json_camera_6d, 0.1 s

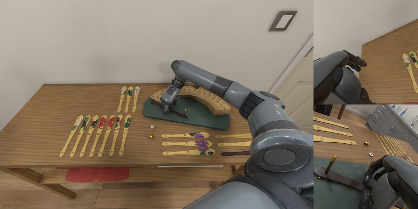R 69 28 747, 0 70 71, -75 47 -46, 4, tips 17 31 107, 25 59 109, 6 45 65, -13 42 58. L -487 45 342, 0 70 72, 42 65 -63, 96, tips 17 13 122, 29 -106 123, 6 -107 125, -18 -107 121. Base. Head -25 46. Camera 572, 0 -70 -72
{"right": {"position": [0.069, 0.028, 0.747], "rotation": [0.662, 0.535, -0.525, -0.749, 0.472, -0.464], "gripper": 0.004, "thumb": [0.017, 0.031, 0.107], "index": [0.025, 0.059, 0.109], "middle": [0.006, 0.045, 0.065], "ring": [-0.013, 0.042, 0.058]}, "left": {"position": [-0.487, 0.045, 0.342], "rotation": [0.906, -0.305, 0.292, 0.422, 0.651, -0.631], "gripper": 0.096, "thumb": [0.017, 0.013, 0.122], "index": [0.029, -0.106, 0.123], "middle": [0.006, -0.107, 0.125], "ring": [-0.018, -0.107, 0.121]}, "base": [0.000, 0.000, 0.000], "head": [-0.438, 0.802]}

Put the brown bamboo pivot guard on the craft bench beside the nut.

{"right": {"position": [0.069, 0.023, 0.742], "rotation": [0.662, 0.537, -0.523, -0.750, 0.476, -0.460], "gripper": 0.001, "thumb": [0.018, 0.032, 0.107], "index": [0.025, 0.056, 0.107], "middle": [0.006, 0.045, 0.067], "ring": [-0.013, 0.042, 0.059]}, "left": {"position": [-0.487, 0.045, 0.342], "rotation": [0.906, -0.305, 0.292, 0.422, 0.651, -0.631], "gripper": 0.096, "thumb": [0.017, 0.013, 0.122], "index": [0.029, -0.106, 0.123], "middle": [0.006, -0.107, 0.125], "ring": [-0.018, -0.107, 0.121]}, "base": [0.000, 0.000, 0.000], "head": [-0.437, 0.802]}
